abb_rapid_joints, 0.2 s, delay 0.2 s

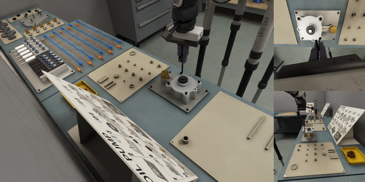R joints 51 114 -85 136 -69 76 58, 543 117 127, -2 1 -100, 43 -90 -2, 4. Torso joints 581. Base. Camera 923 521 527, -28 -65 -71, -85 51 -13
MoveAbsJ [50.8,113.8,-85.2,135.7,-68.5,75.8,58.0], vmax, fine, tool0;
g_MoveTo 4.4;
Set_torso [580.7];
Set_base [0.0,0.0,0.0];

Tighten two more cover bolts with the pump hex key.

MoveAbsJ [51.0,114.9,-85.8,135.9,-68.3,74.4,65.0], vmax, fine, tool0;
g_MoveTo 0.0;
